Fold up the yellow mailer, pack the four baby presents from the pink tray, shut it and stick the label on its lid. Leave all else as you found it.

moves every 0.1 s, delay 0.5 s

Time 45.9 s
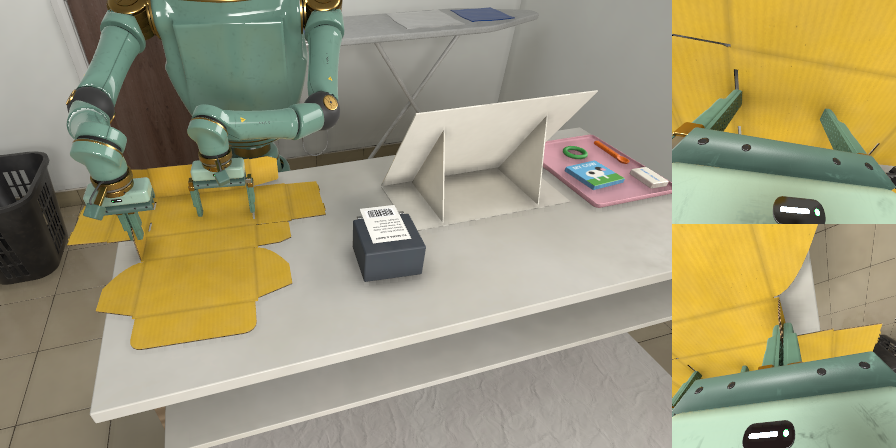C538 R397643426500600508402501482002e363599484 L435653460499600500401499487110e491610504

L501510501
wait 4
R499499501497500500500e495508504
R499498502492500499500
R499497503489500498500
R499496504488500497500
R498496506486500497500
R498496508484500497500
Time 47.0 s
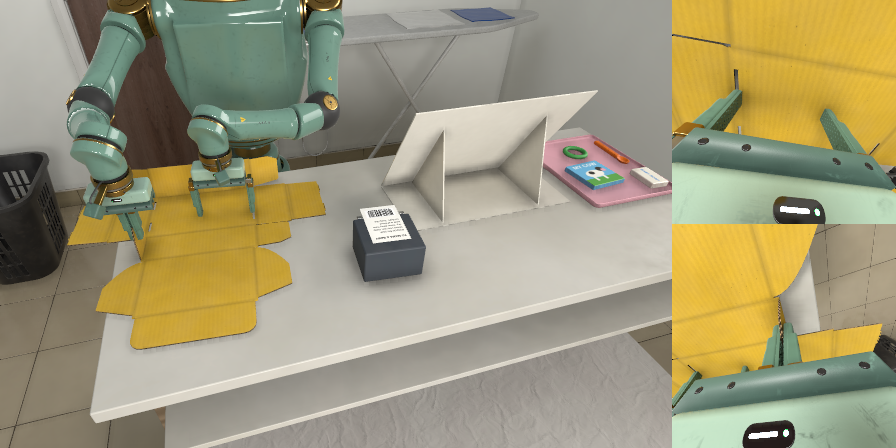C538 R397643426500600507402501482002e363599484 L435653460499600500401499487110e491610504

R498497509483500497500
R498498511483500497500
R498499512485500497500
R498499512487499497500
R499501508493499498506 L501510500
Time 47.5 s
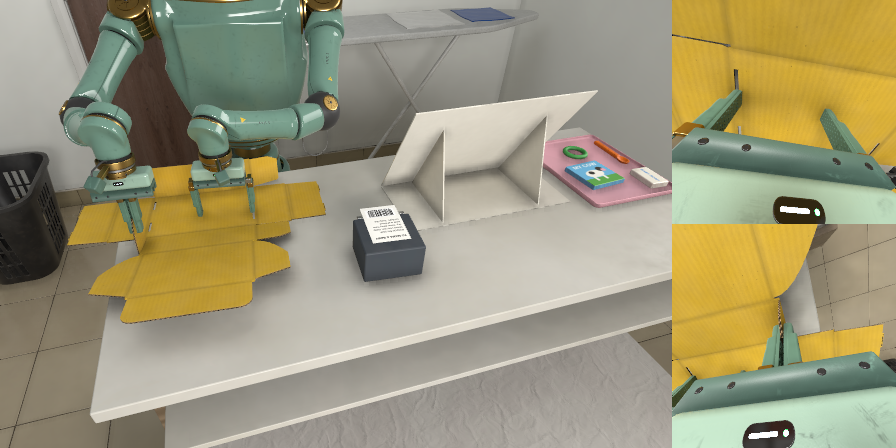C538 R396640429505597478402501482003e350609493 L435653460499600500401499487110e491610503

hold
hold
hold
hold
R499502507499499500500
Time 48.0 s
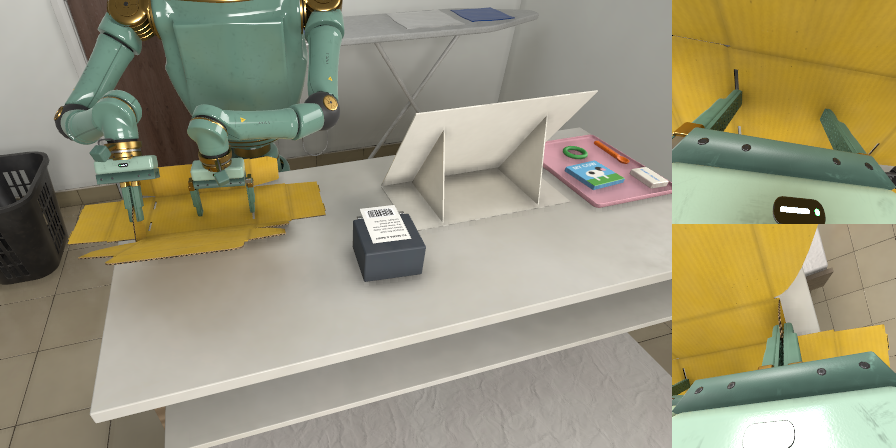C538 R395639434511587452402502482003e339617504 L435653460499600500401499487110e491610503

R498502513498499500500
R497503516
R497505516503499500500 L501510500
R498507516506499501500
R498509515507499502500
R498511515508499502500
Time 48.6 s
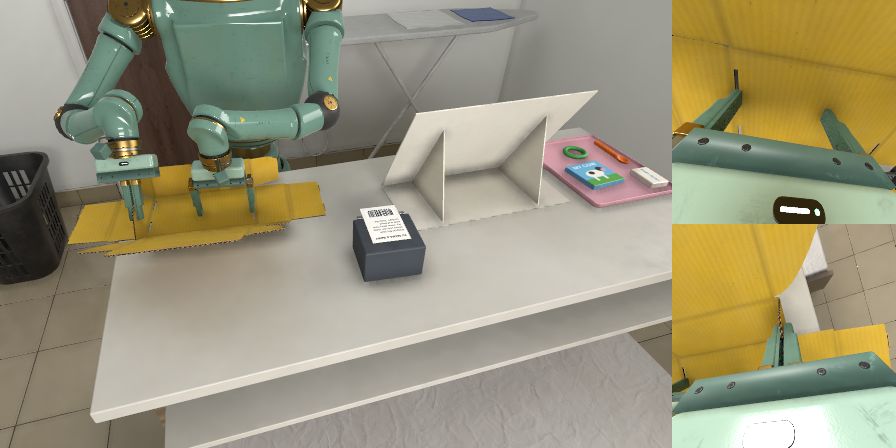C538 R395639436511586450402502482003e337618506 L435653460499600501401499487110e491610503

R498513515509499502506
R498514513509499502500
R498514511510499502500
R499512509509500502500e504502499
R500511507507500502500
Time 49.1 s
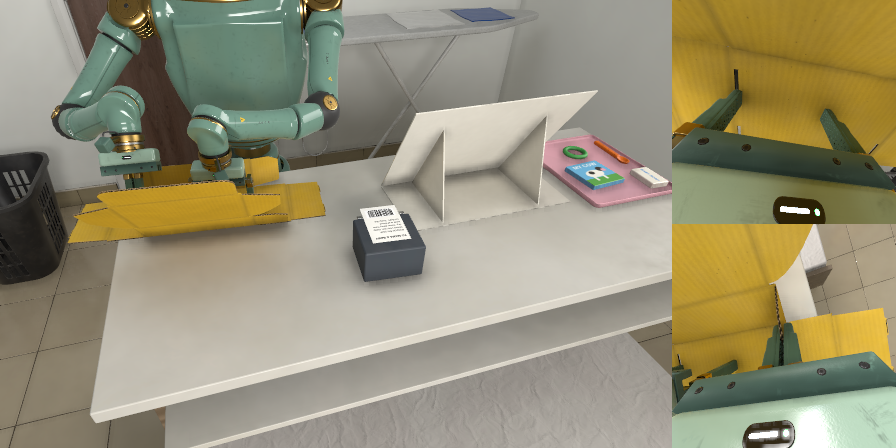C538 R393640444510588453402502482003e334618508 L435653460499600501401499487110e491610503

hold
hold
hold
R500507502503499500500
R500509504503500500500
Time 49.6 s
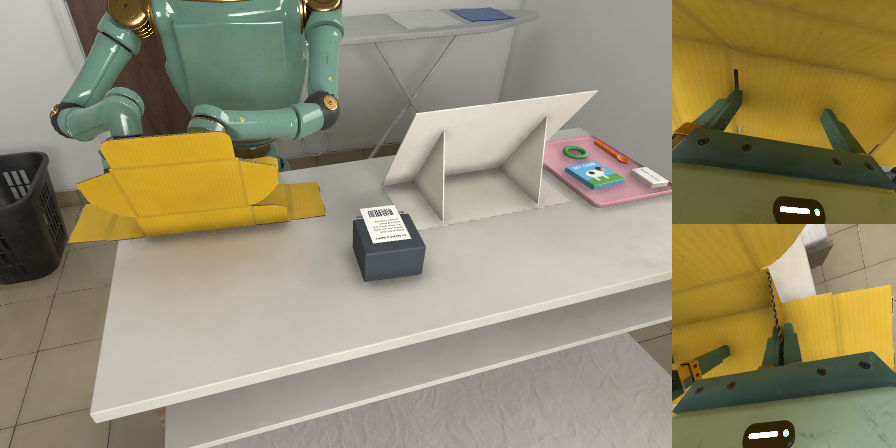C538 R392644449508593464402502482003e335618509 L435653460499600500401499487110e491610503

R500511505503500501500
R500511505504500501500
R501512504505500501500
R501513502505500501500
R501513500505500500500
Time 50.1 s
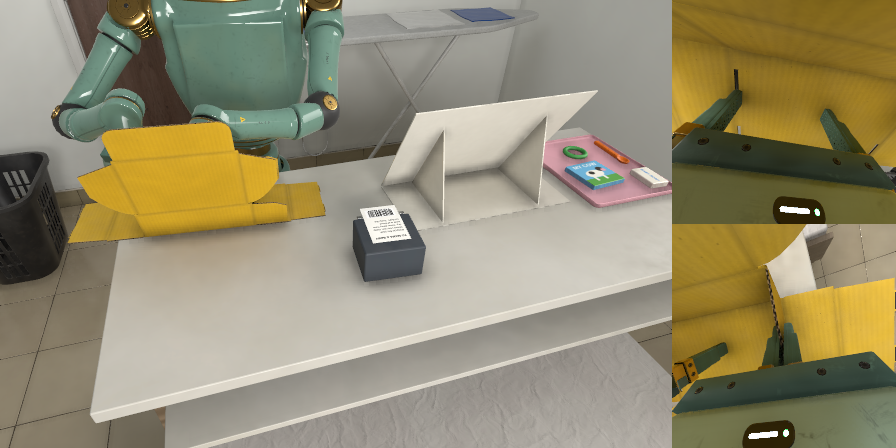C538 R392646451508594466402502482003e334618509 L435653460499600500401499487110e491610503

R500513499504500500500
R501514498504499501500
R501512497
R501509497503500500500
R501506497502500500500
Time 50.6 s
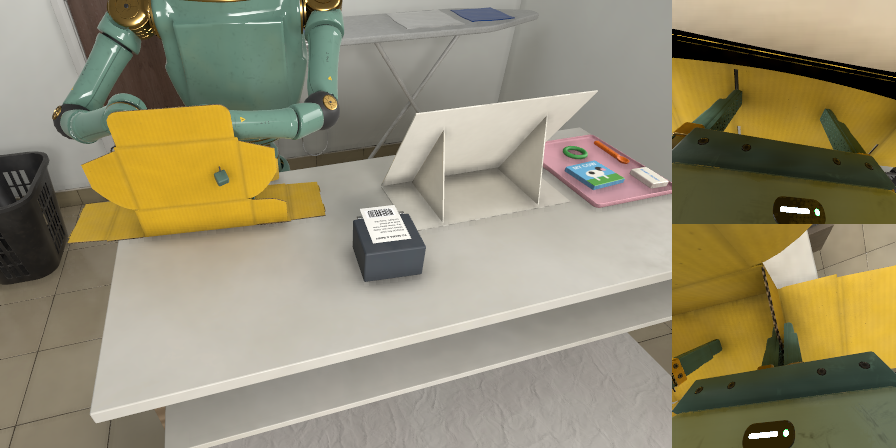C538 R392649453506595471401501484003e335619509 L435653460499600500401499487110e491610503

hold
hold
R501506498501500500490
R500507498
R500507498
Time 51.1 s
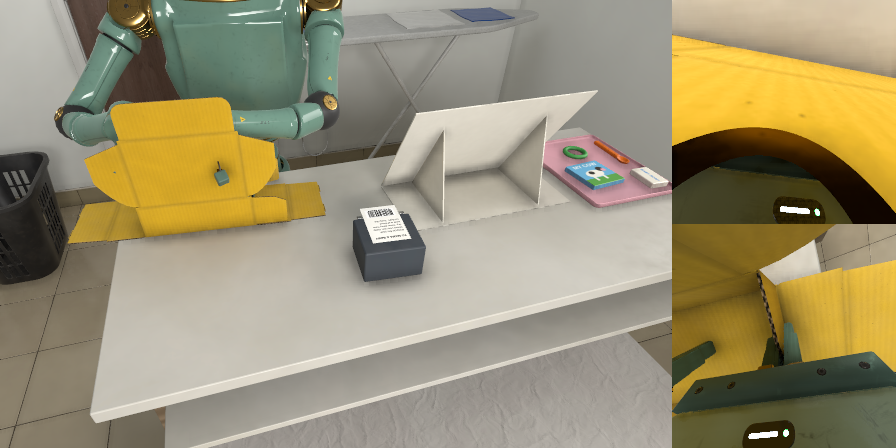C538 R392652453506597474401501483003e336619509 L435653460499600500401499487110e491610503

hold
hold
hold
hold
L502499502501498500460
L502489503500496500460
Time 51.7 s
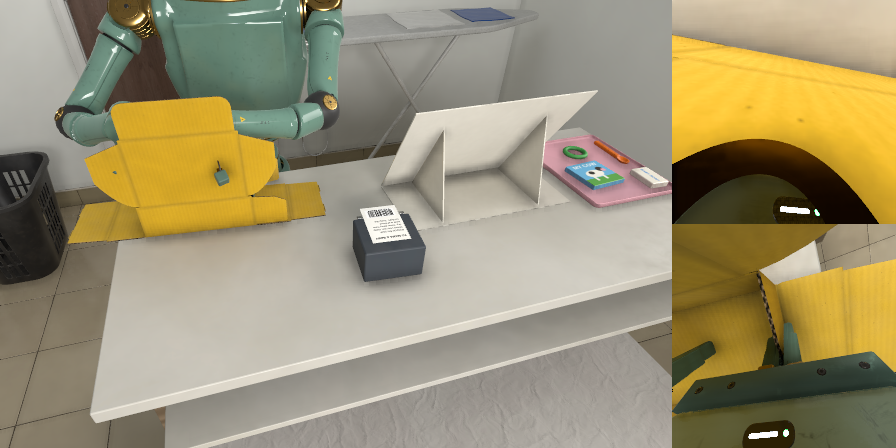C538 R392652453506596473401501484002e336619510 L435653460499600500401499487110e491610503

L502480503499497501460
L503479504498499502460
L506480506496503503460
L509481508495507505469e520503504
L513482509494509506500
L518483509493509506500
L521486508493510506500
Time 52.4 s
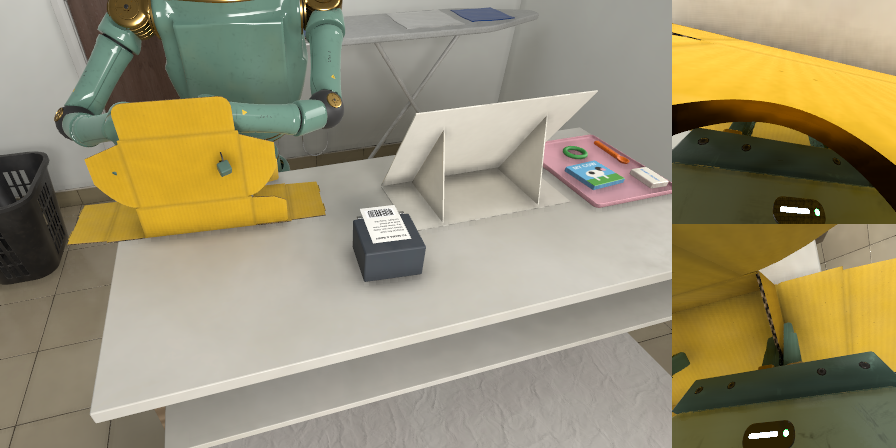C538 R392653452506596474401502483002e336619509 L436646462498600498401498483031e495608502

L523489506493511506500
L525495502493512507500e526518524
L527500499494512509500
L529503499494513509500
L530504499494513509500
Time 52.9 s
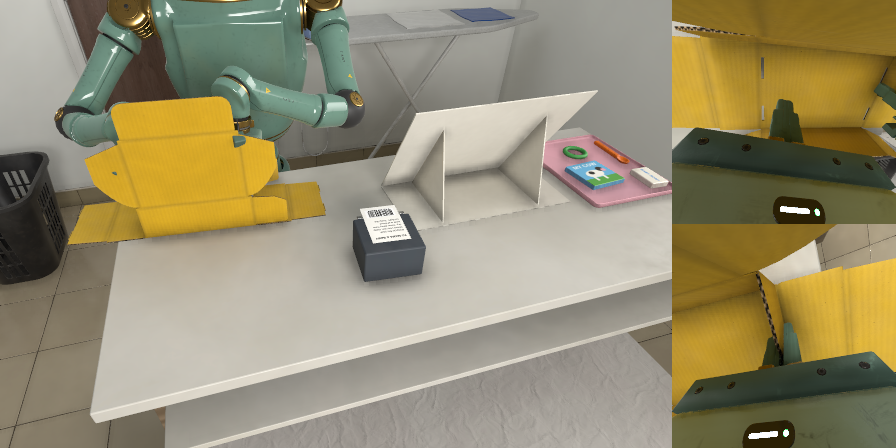C538 R392653452506596474401502483002e336619509 L445637466486598486401486500000e510611506

L531505498494513509500e520516532
L531505497494513510500e516514531
L528505497495513510500e513510526
L524505495495513509500
L519506492495512508500
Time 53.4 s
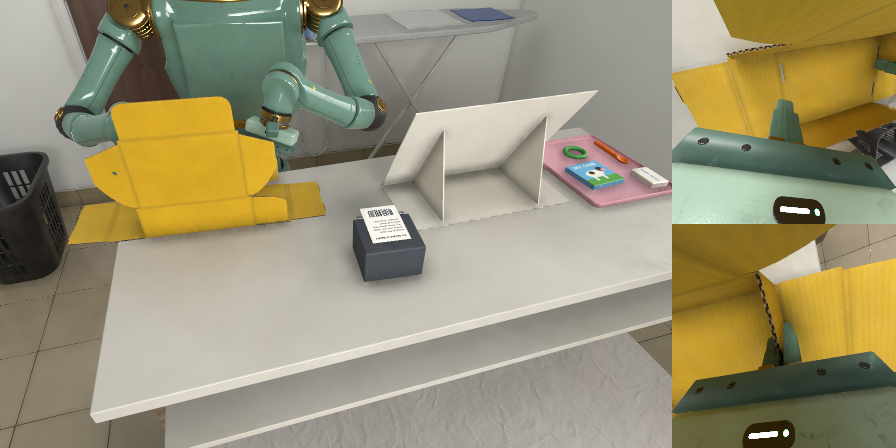C538 R392653452506596474401502483002e336619509 L460636467466592480408471526000e524620522

L515506489495511507500
L512506479496510505500
L511507469498508504500
L508506467498507504500e485493477
L505506472498507504500e484494478
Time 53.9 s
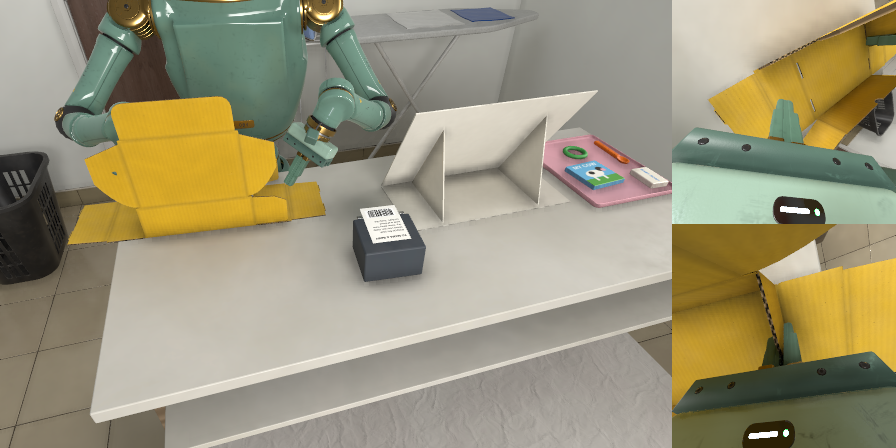C538 R392653452506596474401502483002e336619509 L474638465447583482422460549000e530625533

L497505480499505502500
L489503486
L480502491
L475502494
L483501496499500500500
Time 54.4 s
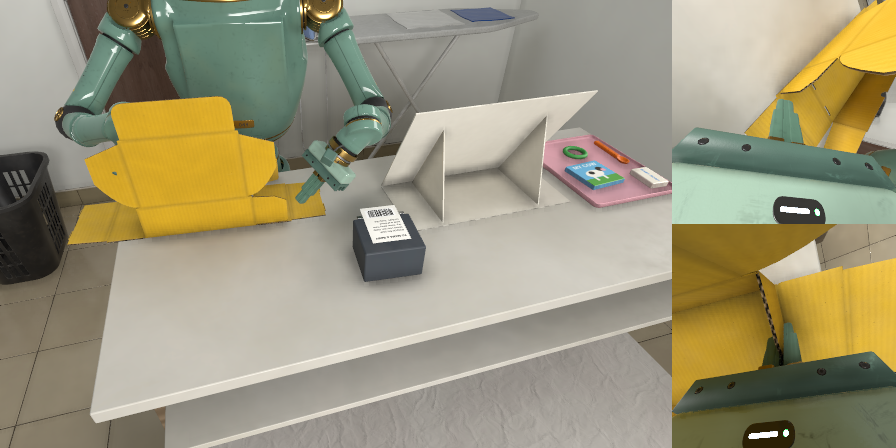C538 R392653452506596474401502483002e336619509 L480642450434575489438455564000e525622525

L494501499
hold
hold
L495500504
L491500509
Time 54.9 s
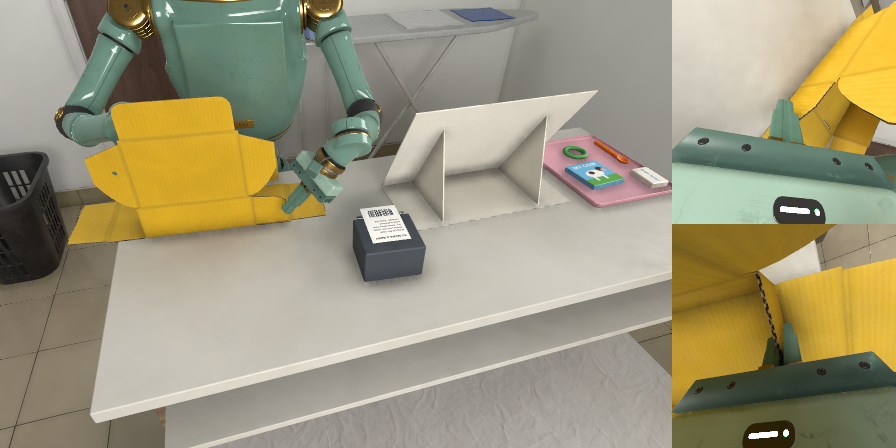C538 R392653452506596474401502483002e336619509 L471643446434574489439455566000e519622521

L493500510499498500500
L497500509498497499500
L498500510497497499500
L497500513496497498500e500512517
L495501515495496498500
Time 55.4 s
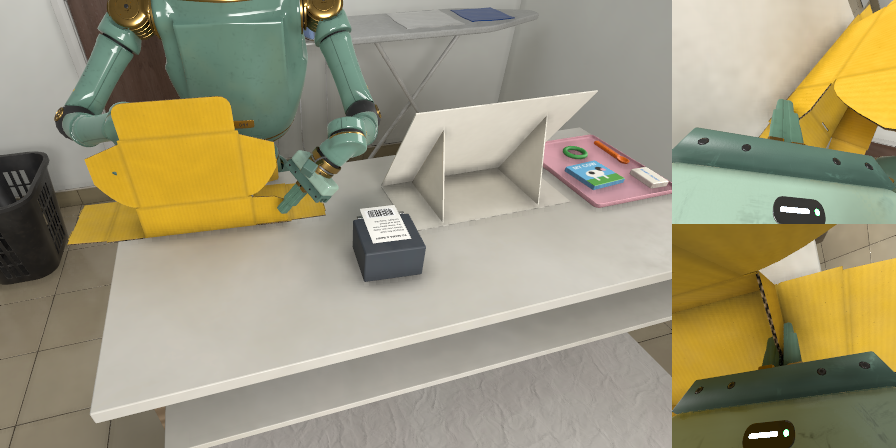C538 R392653452506596474401502483002e336619509 L469643448434574489439456566000e518623522

R500507500 L492501515495495498500
L490500514495495498500
L488500513495495498500
L487500511495495497500
L487500509495496496500
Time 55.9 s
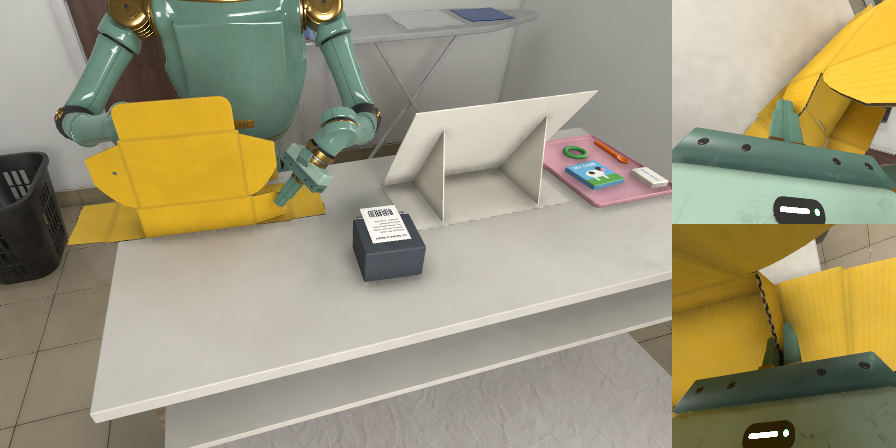C538 R392653452506596474401502483002e336619509 L467643454437575479433463565000e519629531

L485500507496497495500
L484501504497497494500
L484501502498497493500
L484500501498498493500e484503496
L485500499497498493500
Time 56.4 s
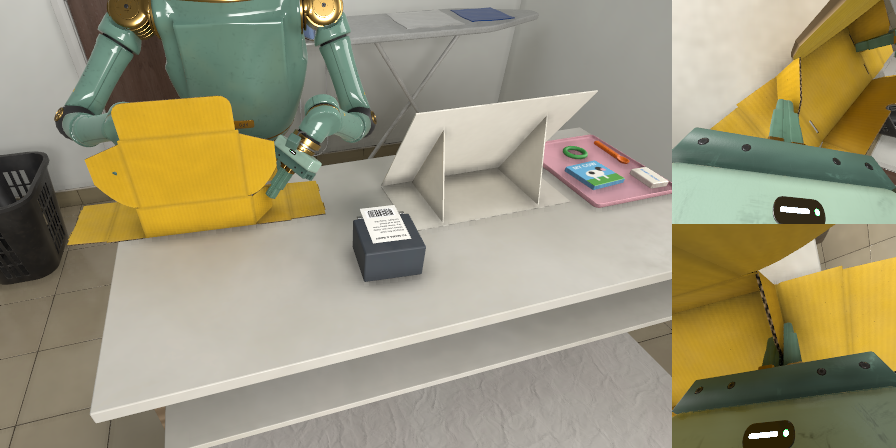C538 R392653452506596474401502483002e336619509 L461643461444575465425473561000e516635540

L484500498497498492500
L484501495497497492500
L485502492497497493500
L486501490497498493500
L488499489497498493500
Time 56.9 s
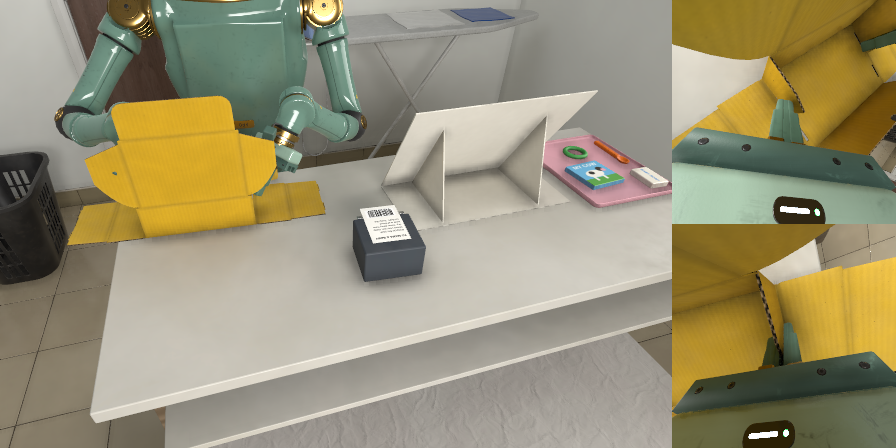C538 R392653452506596474401502483002e336619509 L452643462457580458419487558000e508637538

L490499488497498493500
L492500489497499494500
L494500489497499495500
L496499490498499496500
L497499494
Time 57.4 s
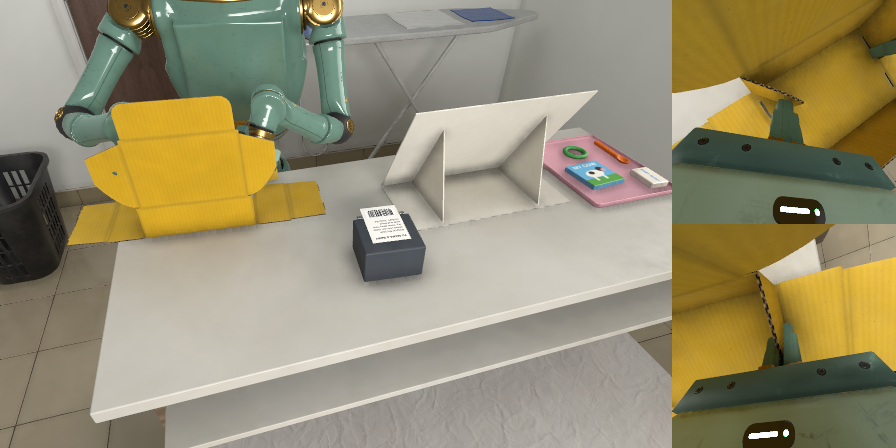C538 R392653452506596474401502483002e336619509 L444643458471582452416502554000e499635533

hold
hold
hold
Le517492489
Le533481478
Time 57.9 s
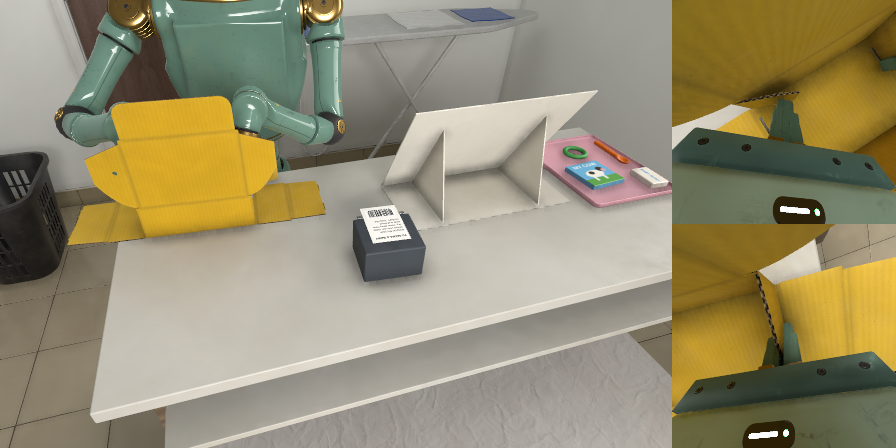C538 R392653452506596474401502483002e336619509 L441643453479583448415511552000e495633528

L500500499e537474473
Le534469473
Le531466473
Le527463474
Le522461476
Le518459477
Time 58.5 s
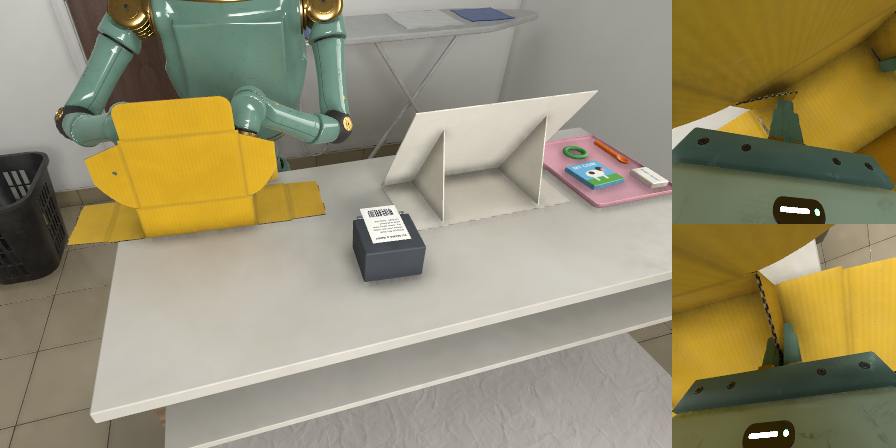C538 R392653452506596474401502483002e336619509 L441643453479582447415512552000e506627521

Le513457478
Le509456480
L501500499e505458483
Le502473490
hold
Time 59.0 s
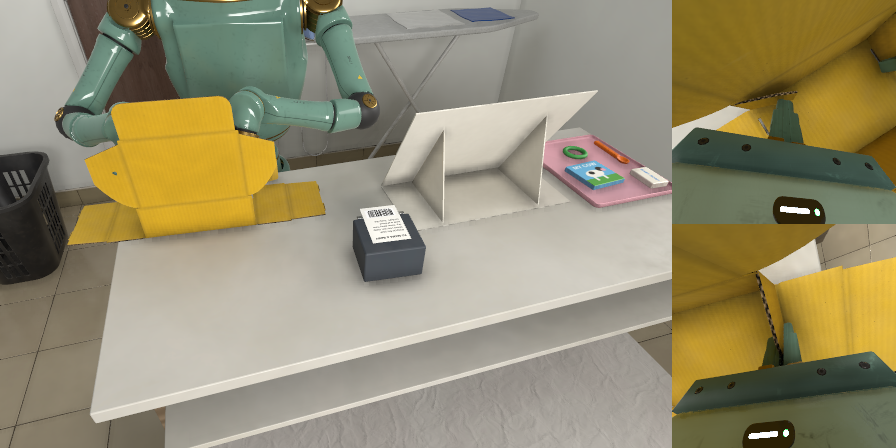C538 R392653452506596474401502483002e336619509 L441643453479582447415512552000e519607507

hold
L498497506502503498500
L495493512504505496500
L494492515506506495500
L496492514506507494500
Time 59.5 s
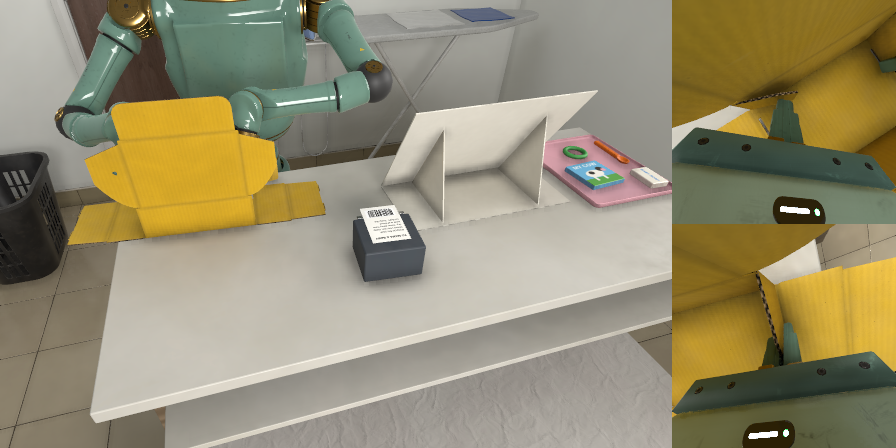C538 R392653452506596474401502483002e336619509 L441643453479582448415511552000e522590500

L497491514506508494500
L498490515506508494500
L501489514506509494500
L504488514506510494500
L506486514506511493500
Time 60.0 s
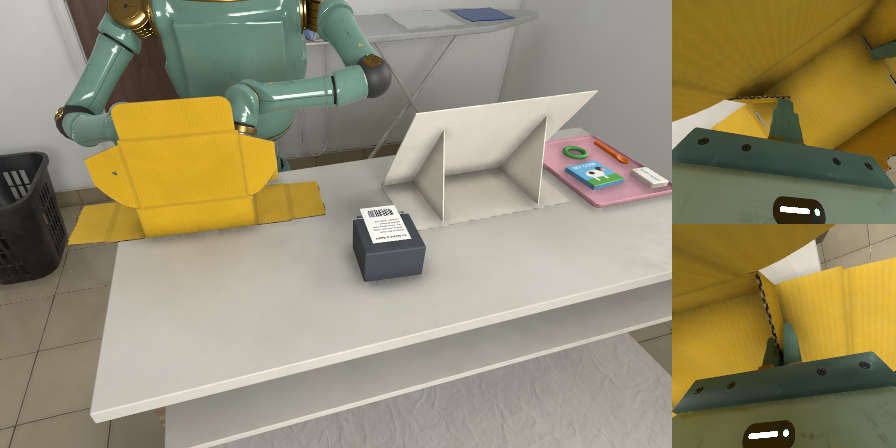C538 R392653452506596474401502483002e336619509 L439640458480586453419512558000e520587499

L507487513506511493500
L505492508504506496500
L502497503502502498500
L500500500
hold
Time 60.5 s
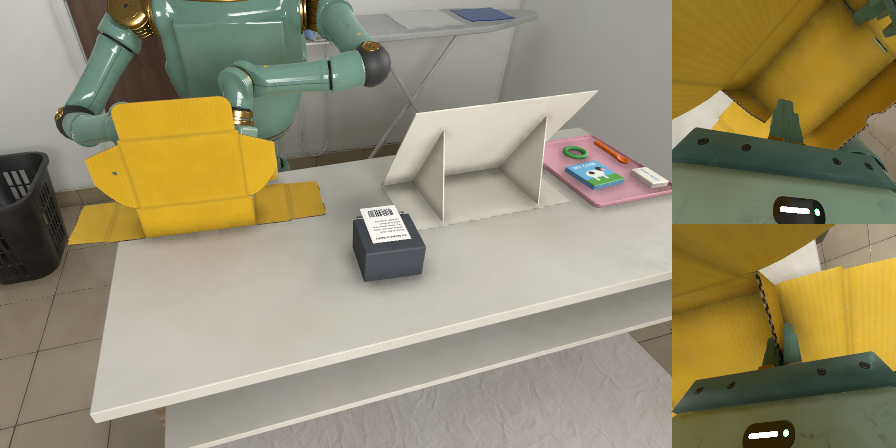C538 R392653452506596474401502483002e336619509 L440634467484593467434514573000e520577496

hold
hold
L500500499
L500500498
hold
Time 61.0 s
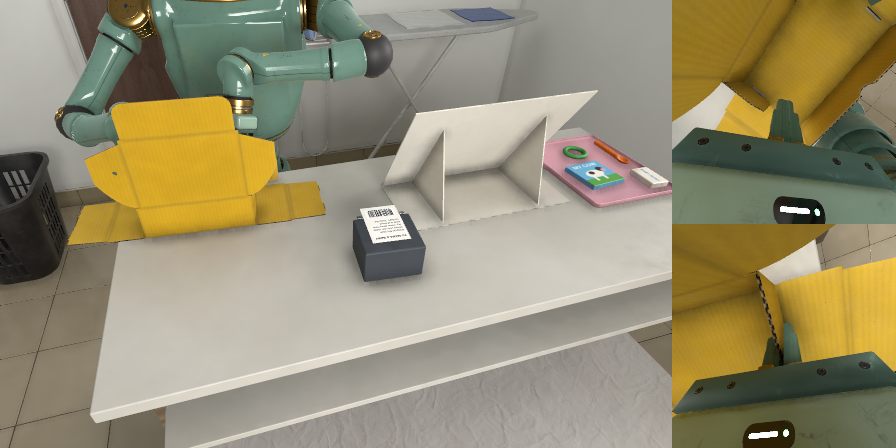C538 R392653452506596474401502483002e336619509 L442631470487595473441514579000e520574496

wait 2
L504497508503505497540
L508494517506511494540
L509496524507512493540
L508499530507511493540
L507501539507511494538
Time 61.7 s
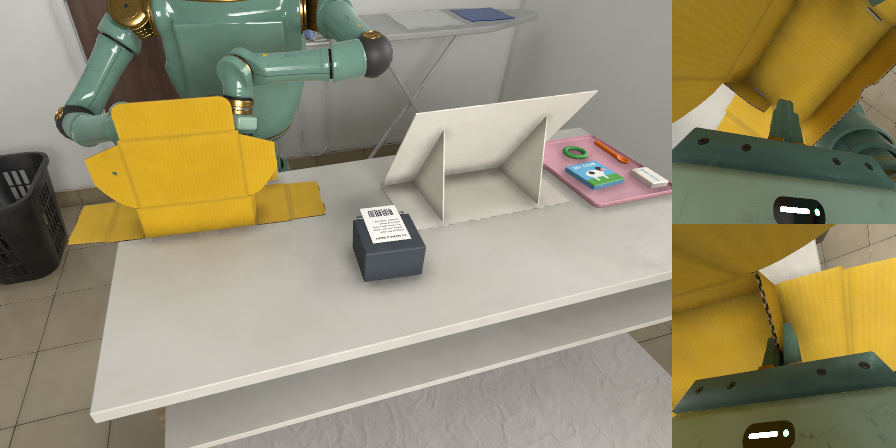C538 R392653452506596474401502483002e336619509 L442631469487595473441514579000e520574496

L506501547507511496500
L507502550507510496500
L507503548507509496500
L505504541507509496500
L504504532506508496500
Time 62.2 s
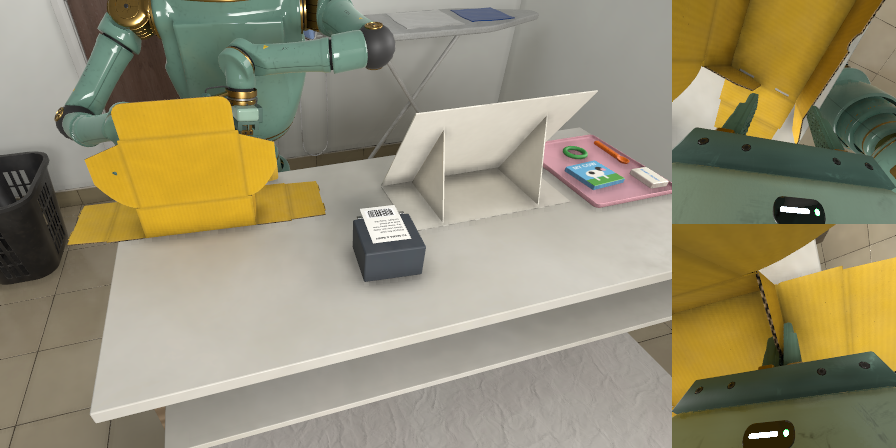C538 R392653452506596474401502483002e336619509 L446629484493599486460510591078e521569496

L504506522504506497500
L505511513503504498500
L505519508e503519502
L504525505e504526503
L504528504
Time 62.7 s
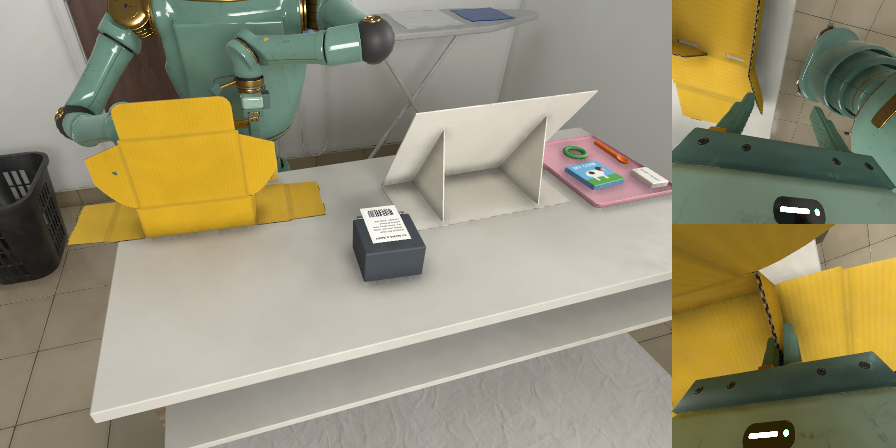C538 R392653452506596474401502483002e336619509 L449631508499600498477502597078e519566495

L503527503
L502517501
hold
hold
hold
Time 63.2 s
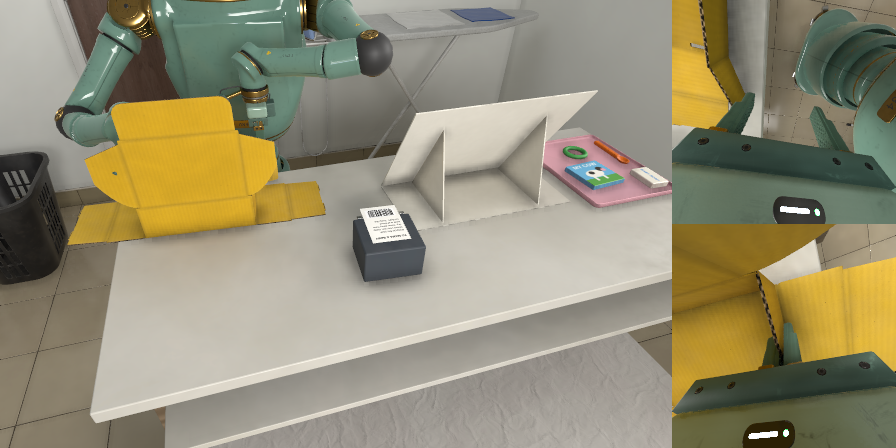C538 R392653452506596474401502483002e336619509 L451642513501600501481499598078e520577496

hold
L503499495
L506498491
L508497488
L509496486
L510496483
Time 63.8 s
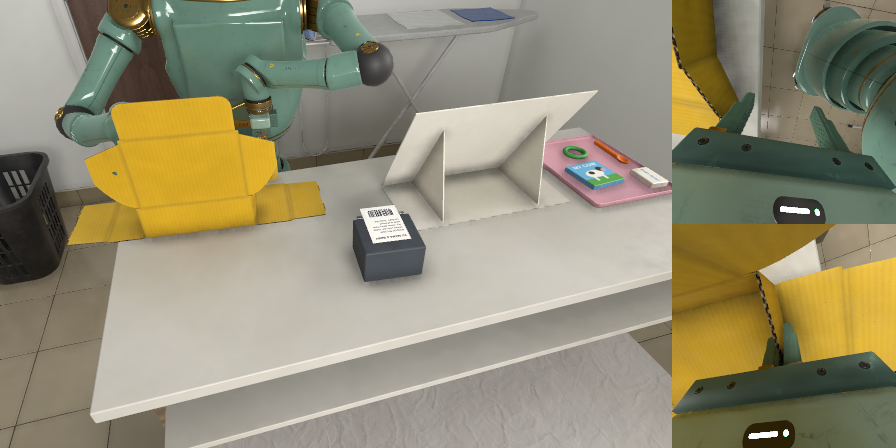C538 R392653452506596474401502483002e336619509 L452646513501600501481499598078e521580497

L510496480
L508497479
L505499479
L501500479
L497499479
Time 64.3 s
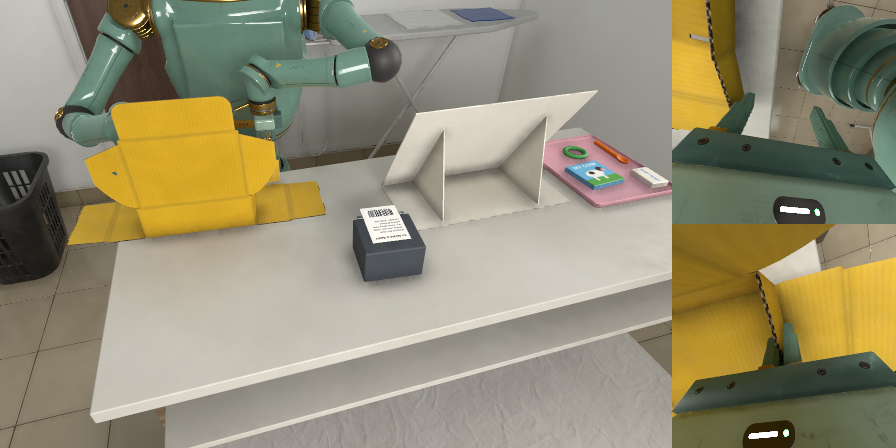C538 R392653452506596474401502483002e336619509 L456644506501600501481499598078e527578499

L493498480
L489497482
L485496483
L481496485
L480497489
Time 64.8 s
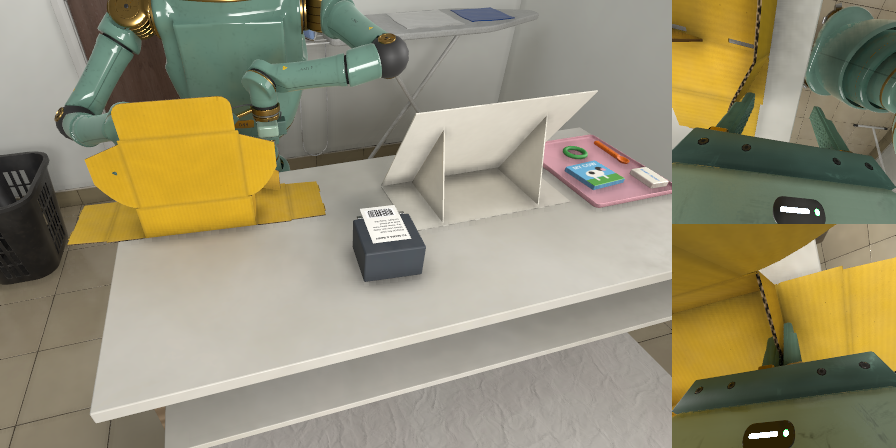C538 R392653452506596474401502484002e336619509 L458643495501600501481499598078e529577500

L481498493e483503494
L481499497
L481500500
L482500502
L485500504
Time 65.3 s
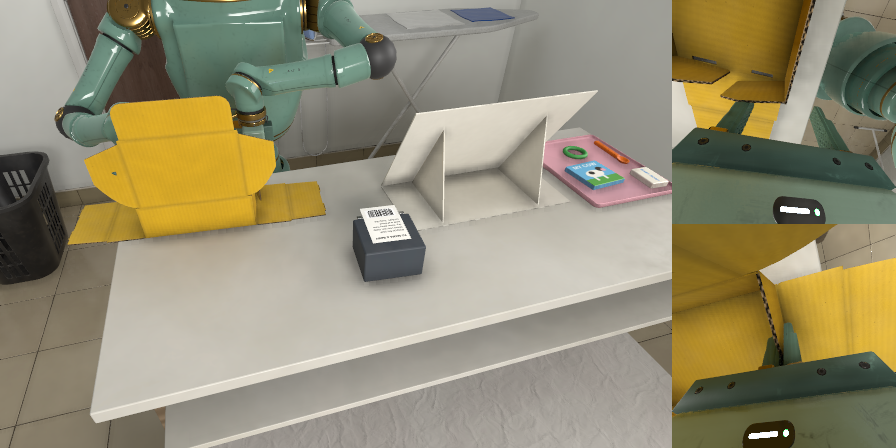C538 R392653452506596474401502484002e336619509 L450642487501600501480499598078e520576496

L491500503
hold
hold
hold
L497501498500500500460
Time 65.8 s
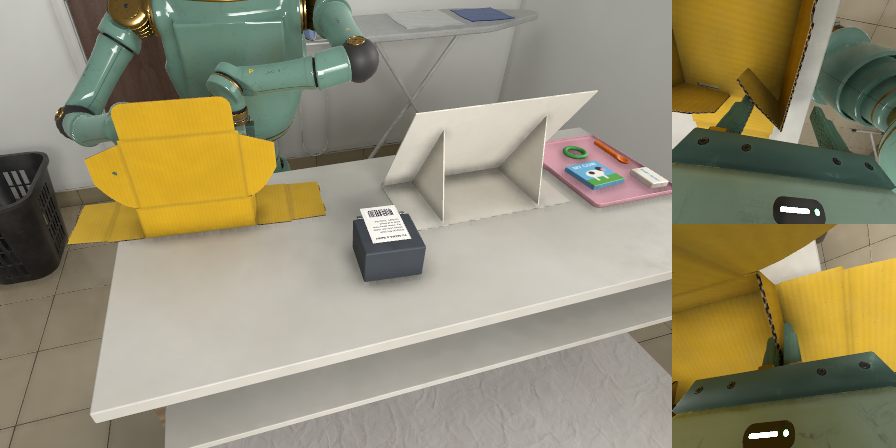C538 R392653452506596474401502484002e336619509 L440641487501600501480499598078e511576493

L494502495500500500460
L493503493500500500460
L492503493500500500477
L492503494
L494503494
hold
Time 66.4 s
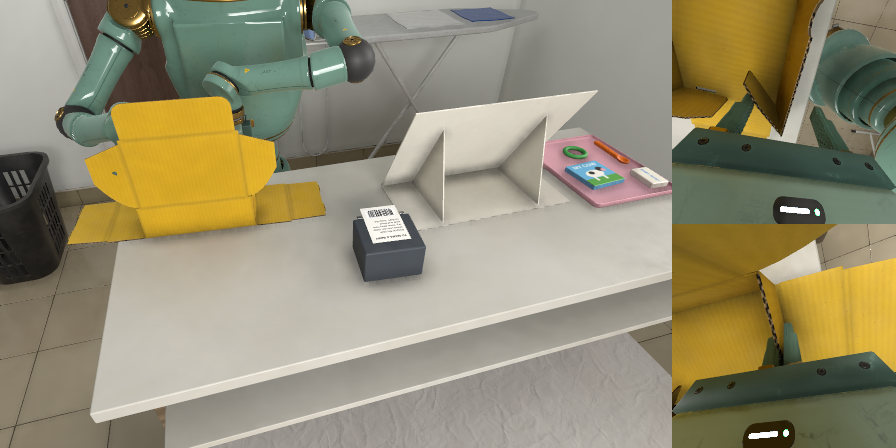C538 R392653452506596474401502484002e336619509 L439642487501600500480500598054e509577493

hold
L499500499
hold
hold
L500500500500500501540
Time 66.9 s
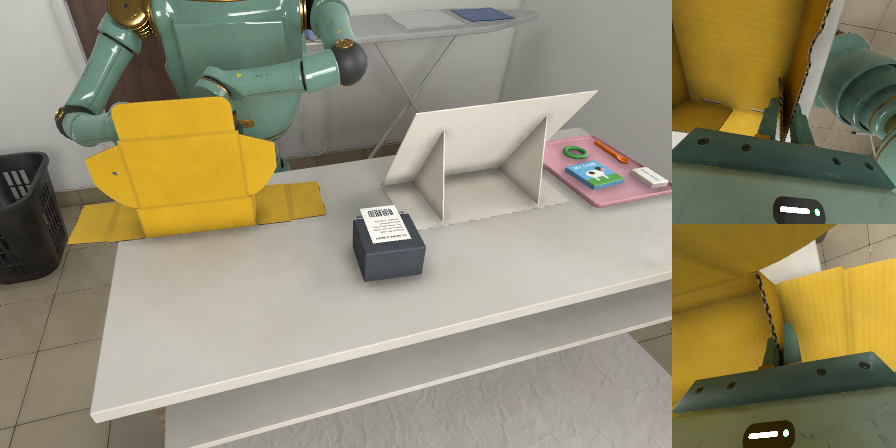C538 R392653452506596474401502484002e336619509 L435643484501600501480500598017e506578492

L500500500500500500540
L500500500501500500540
L499500499501500500540
L500500499500500500538
hold
L500498500
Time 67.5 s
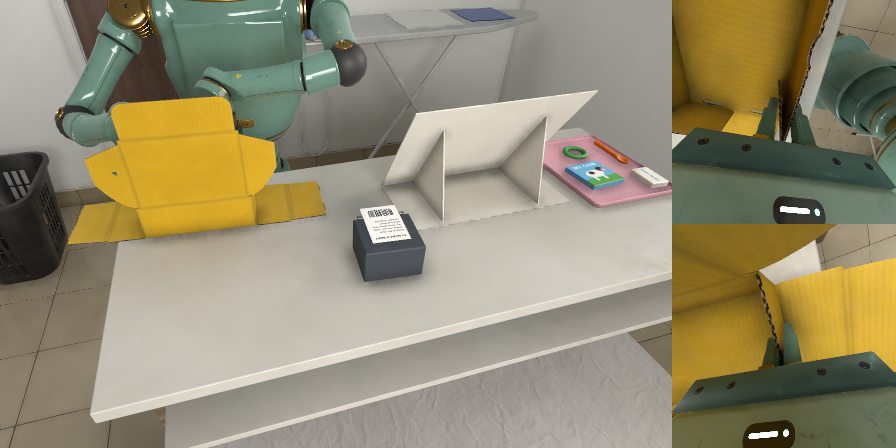C538 R392653452506596474401502483002e336619509 L435643484501600500480500598050e506578492

L499486500
L499474500
L500472500
L501476500
L501483499500496502500
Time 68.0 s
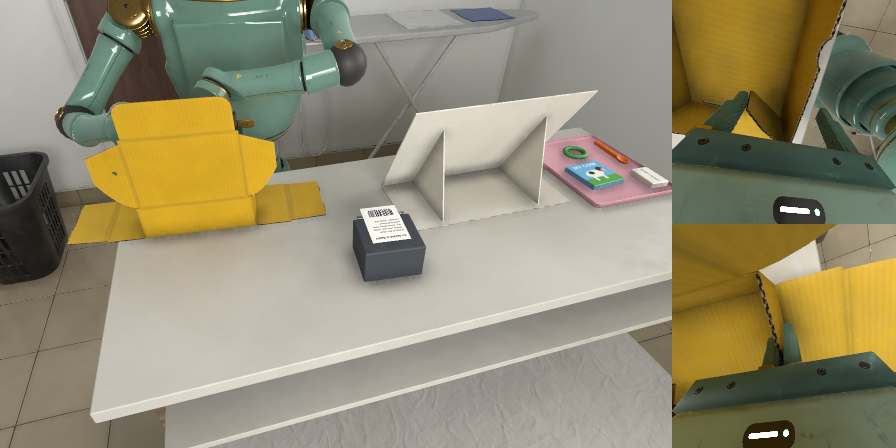C538 R392653452506596474401502483002e336619509 L435643483501600501480499598096e506578492

L502490499500493503500
L502496499500495502500
hold
hold
hold
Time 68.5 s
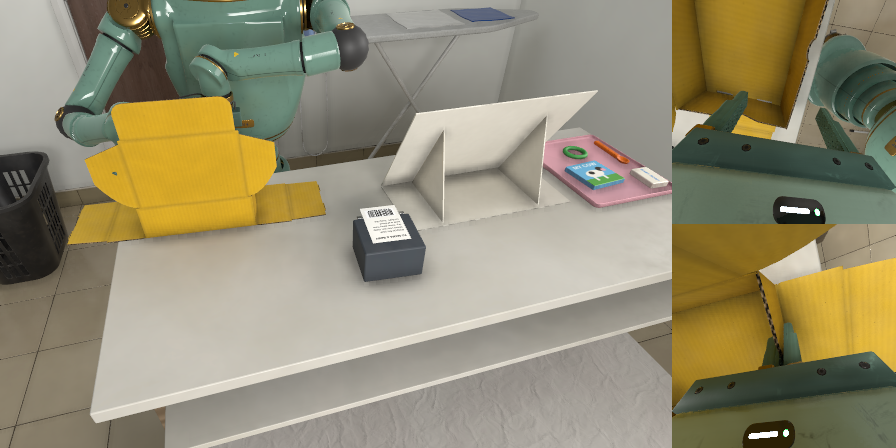C538 R392653452506596474401502483002e336619509 L435630484499600500478500598096e507568492

L507497499499495503494
L514494499499490505500
L521493499499489506494
L525493499499488506500
L528495499499487506494e538505516
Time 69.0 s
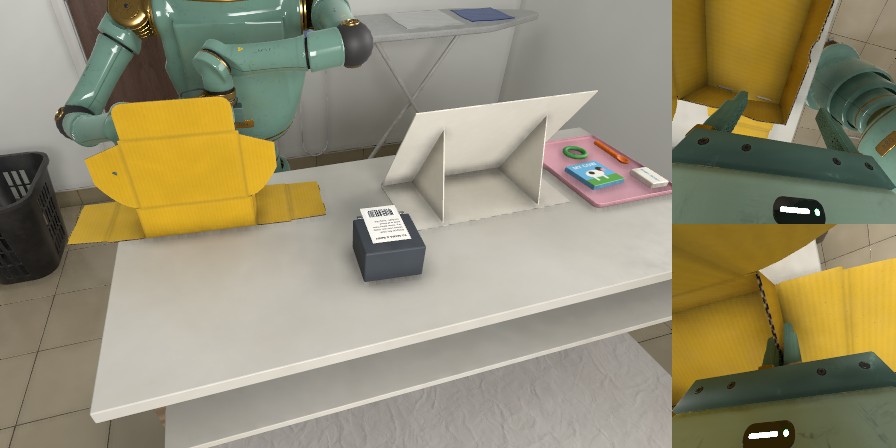C538 R392653452506596474401502483002e336619509 L436629483497600500474499596096e509568492

L527497499499488506500
L517499499500492504494
hold
L499501500500500500494
hold
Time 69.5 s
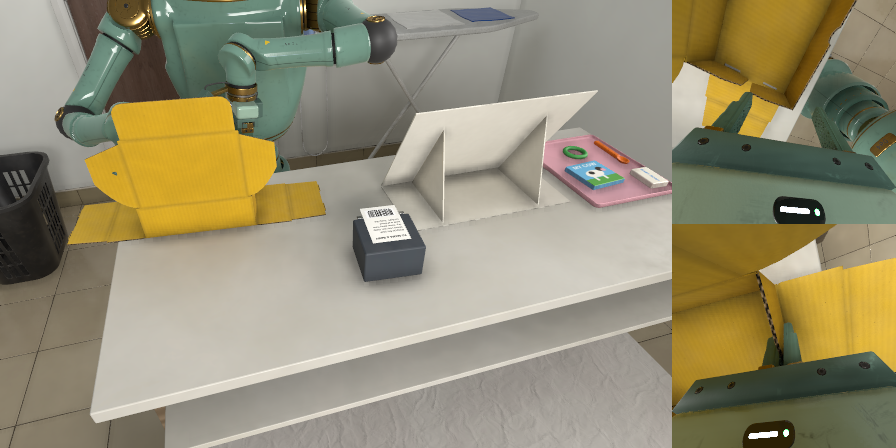C538 R392653452506596474401502483002e336619509 L448625483486599495453498588078e526568498

L500500500500500499494
L500500499
L500500499500500500494
hold
L500500500500500500494
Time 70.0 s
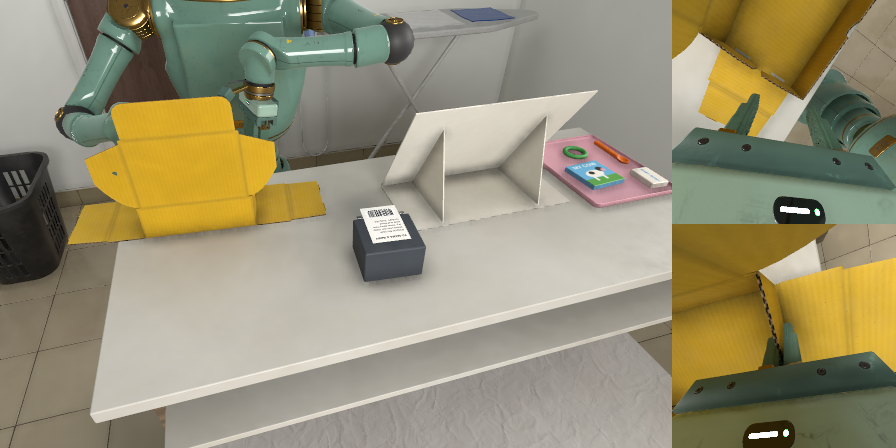C538 R392653452506596474401502483002e336619509 L452625483483598494448496585066e532569501

L503500500500498501500
L512499499500493504494
L520499499501488508500
L523500500502486510494
L523501500502486510500
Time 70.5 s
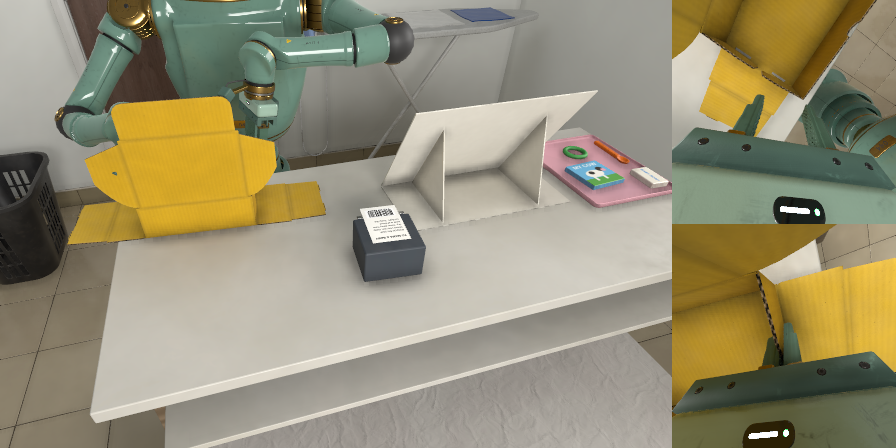C538 R392653452506596474401502483002e336619509 L452625483484598494447497585048e532569501

L522502500503486511494
L522503500503486511500
L523504500503486511494
L523505500503485512500
L522506501503485511494
